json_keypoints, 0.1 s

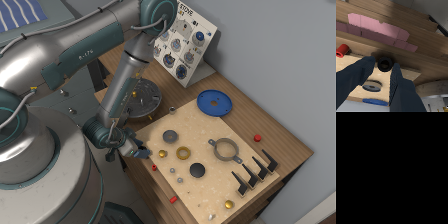R 349 -5 32, 51 -1 -86, 12 99 6, 35. Camera 70 -460 893, 43 45 -78, 72 -69 -1
{"arm": {"points": [287.9, -3.3, 135.4, 345.2, -31.6, 30.3, 351.8, 22.5, 33.5]}}

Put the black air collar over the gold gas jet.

{"arm": {"points": [290.3, -3.2, 128.4, 347.6, -31.5, 23.2, 354.3, 22.6, 26.4]}}
